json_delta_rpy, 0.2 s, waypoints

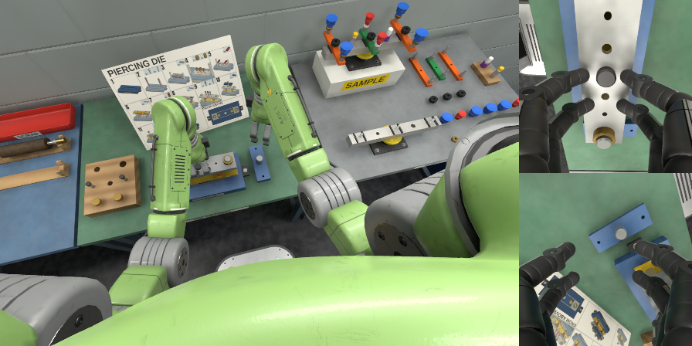R 492 -127 189, 0 0 -100, -88 48 0, 61, tips 19 -38 146, 18 39 147, -18 39 147, -18 -39 147. L 448 90 135, 0 -2 -100, 100 0 0, 31, tips 18 22 146, 18 -24 146, -18 -20 146, -18 21 146. Base. Head -13 67. Camera 90 -14 835, 38 -9 -92, -23 -97 0

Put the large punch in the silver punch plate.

{"right": {"position": {"x": 0.0, "y": 0.1, "z": 0.2}, "grip": 0.49, "thumb": {"thumb_x": 0.0, "thumb_y": 0.2, "thumb_z": 0.0}, "index": {"index_x": 0.0, "index_y": 0.6, "index_z": 0.0}, "middle": {"middle_x": 0.0, "middle_y": 0.6, "middle_z": 0.0}, "ring": {"ring_x": 0.0, "ring_y": -0.5, "ring_z": 0.0}}, "left": {"position": {"x": 2.9, "y": 14.8, "z": 20.6}, "rotation": {"roll": -0.1, "pitch": -0.1, "yaw": 0.0}, "grip": 0.13, "thumb": {"thumb_x": 0.0, "thumb_y": -6.5, "thumb_z": -2.0}, "index": {"index_x": 0.0, "index_y": 9.6, "index_z": -2.1}, "middle": {"middle_x": 0.0, "middle_y": 8.9, "middle_z": -2.5}, "ring": {"ring_x": 0.0, "ring_y": -8.6, "ring_z": -2.1}}, "base": {"forward": 0.4, "left": 0.1, "turn_left": 0.0}, "head": {"pan": 0.0, "tilt": -0.1}}
